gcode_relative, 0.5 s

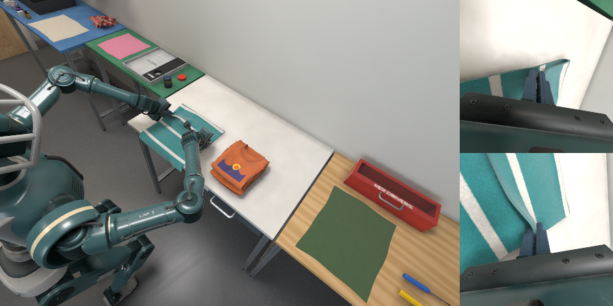R 668 -138 822, 65 15 -74, 76 -10 64, 3. L 666 131 823, 64 6 -77, 76 -15 63, 4. Base. Camera 128 -620 1690, 51 33 -80, 63 -77 9

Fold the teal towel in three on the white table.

T1 G91 G1 X-0.2 Y-0.1 Z4.5 A0.1 B0.1 C0.5 S12.8
T2 G91 G1 X-0.2 Y0.1 Z4.3 A0.0 B-0.3 C-0.5 S16.0
